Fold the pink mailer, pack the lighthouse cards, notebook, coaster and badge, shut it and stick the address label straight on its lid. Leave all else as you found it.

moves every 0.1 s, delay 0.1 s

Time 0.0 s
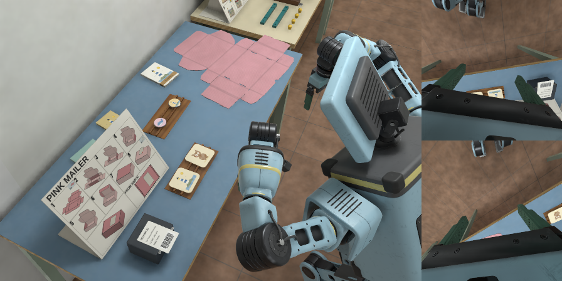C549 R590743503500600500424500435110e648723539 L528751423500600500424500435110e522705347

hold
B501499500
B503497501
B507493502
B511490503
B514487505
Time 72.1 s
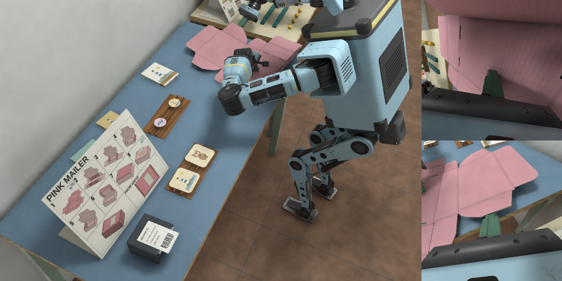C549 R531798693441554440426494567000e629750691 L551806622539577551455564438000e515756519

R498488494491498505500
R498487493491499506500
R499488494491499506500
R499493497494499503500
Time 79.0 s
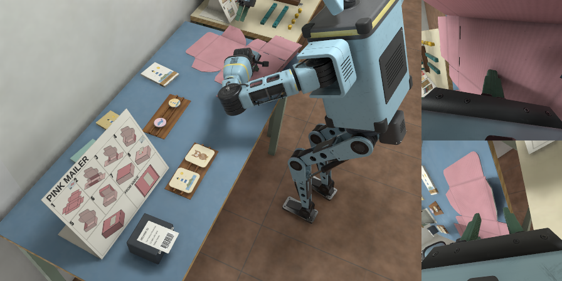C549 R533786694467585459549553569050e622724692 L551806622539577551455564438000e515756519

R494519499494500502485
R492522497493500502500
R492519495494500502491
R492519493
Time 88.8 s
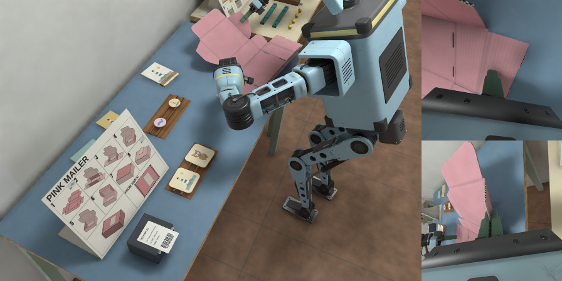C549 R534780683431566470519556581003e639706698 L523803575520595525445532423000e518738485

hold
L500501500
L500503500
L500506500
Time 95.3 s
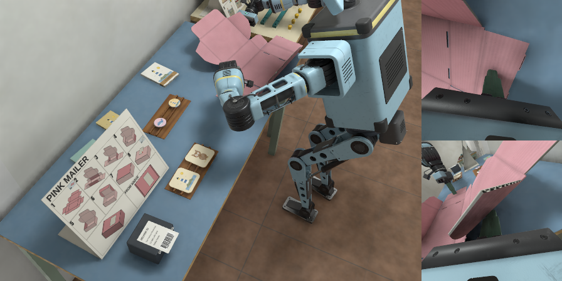C549 R528791677443533425424514563000e624748689 L523807575519595526444532424000e518740485

R514480489497496503500
R515481488497495503500
R516482487499495503500
R517483487500496502500
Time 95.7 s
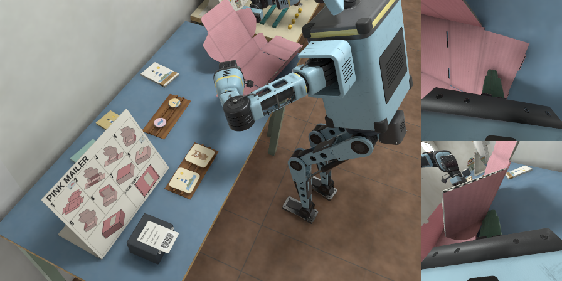C549 R534782671447527420419513558000e633744695 L523807575519595526444532424000e518740485

R517485486500496502500e519489510
R517486486500496502500
R517487485501496502500
R518488485503496501500
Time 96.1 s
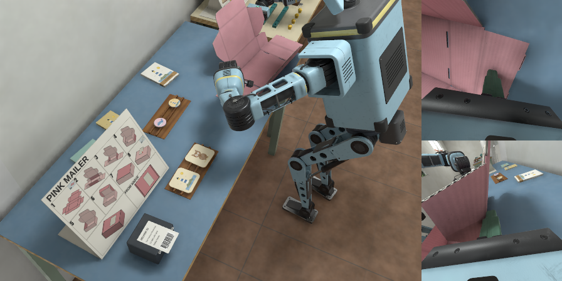C549 R542775665450527417416509553000e641740699 L523807575519595526444532424000e518740485

R519488484504496501500
R519490484504497500500
R519493484504498499500
R519496484505499499500
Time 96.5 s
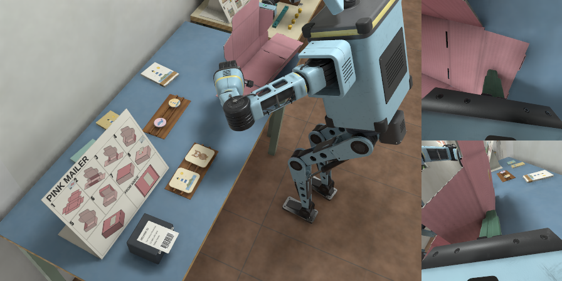C549 R550771658454531417414505550000e649736702 L523807575519595526444532424000e518740485

R519499484506500498500e516484505
R520501485506501496500
R520501485506501495500
R520503485507501496500
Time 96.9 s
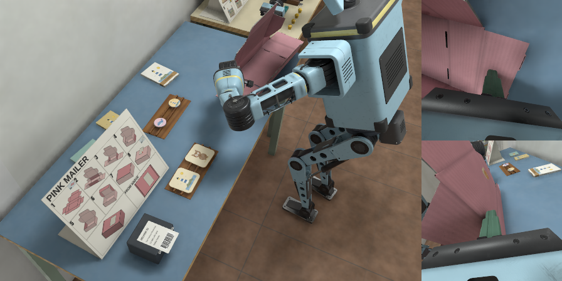C549 R559770651454540421414504552000e657730704 L523807575519595526444532424000e518740485

R520507485507502496500
R520511485507502496500
R519513485507502496500
R517515485506502496500
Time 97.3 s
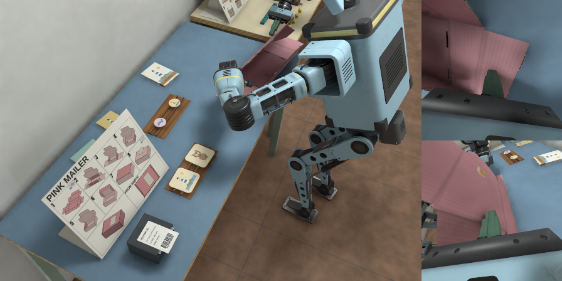C549 R568773644454551427416503555000e663724705 L523807575519595526444532424000e518740485

R516518486506502497500
R513518490505502498500e501489500
R506511495503501498500
hold
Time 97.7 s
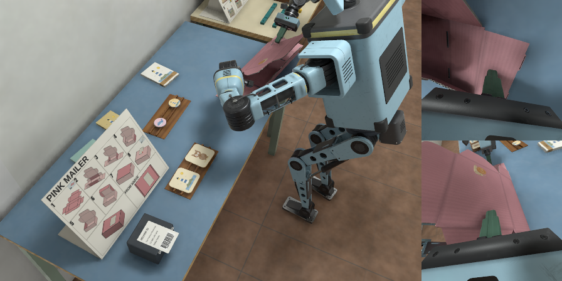C549 R574780639454558433418502558000e665720705 L523807575519595526444532424000e518740485

R499501500
hold
R500502500
R501504499
R503507498
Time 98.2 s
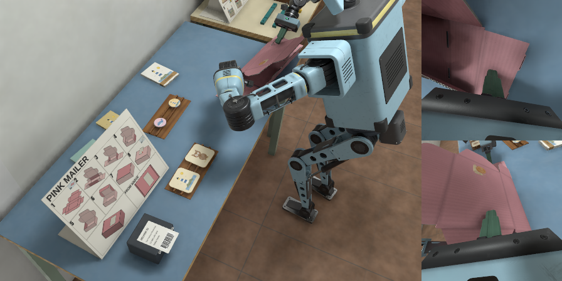C549 R575780639454559433418502557000e664719705 L523807575519595526444532424000e518740485

R504509497501500499500
R504508498
R502505499501500499500
hold
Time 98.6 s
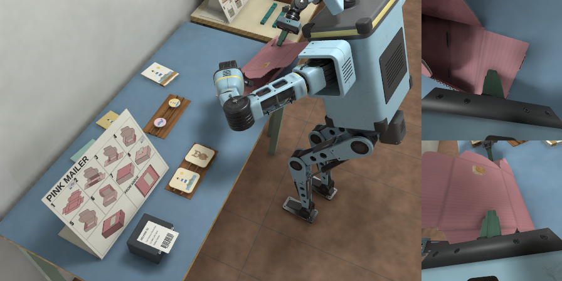C549 R576783637454559434418502558000e664719705 L523807575519595526444532424000e518740485

hold
hold
hold
hold
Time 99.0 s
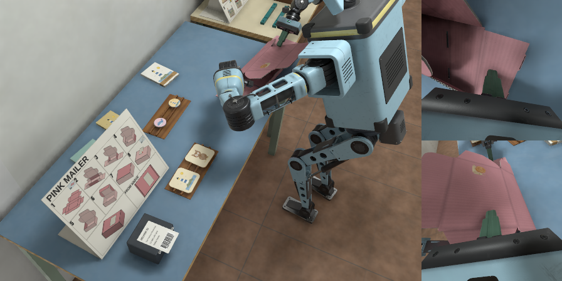C549 R576783637455560434418502558000e664719705 L523807575519595526444532424000e518740485

hold
hold
hold
hold
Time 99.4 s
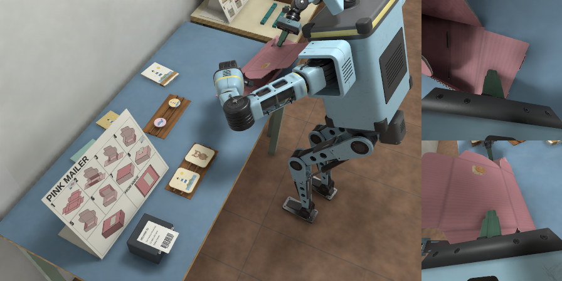C549 R576783637455560434418502558000e664719705 L523807575519595526444532424000e518740485

hold
R491490506498499501500
R483480511495498502500
R478477515493497502500
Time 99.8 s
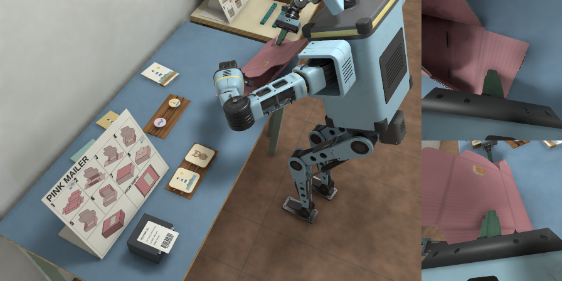C549 R574780639454558432418502557000e665719705 L523807575519595526444532424000e518740485

R477479517493497503500
R475482518494498503500
R474487519494498502500
R473492521495497502500
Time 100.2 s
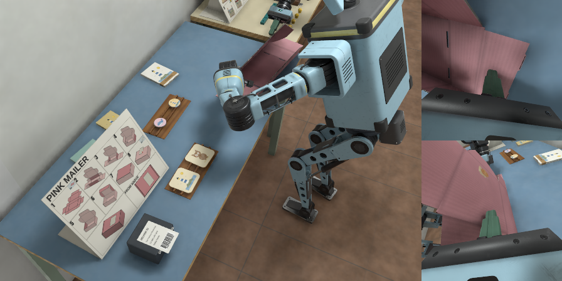C549 R565771646455549425416504553000e663724705 L523807575519595526444532424000e518740485

R473497522496497501500e478507497
R473499522497498501500
R473501522498499500500
R473506523
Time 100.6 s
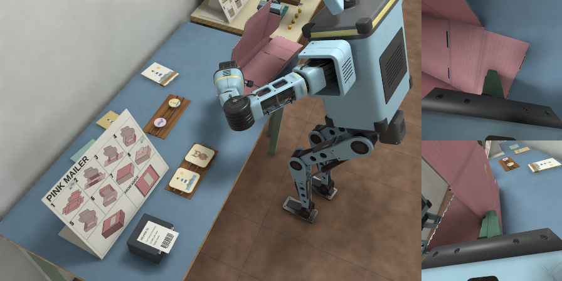C549 R554770655457544421413505550000e653727704 L523807575519595526444532424000e518740485

R473510523
R476513525501500499500
R480513527502500498500e475503491
R488513528503500498500
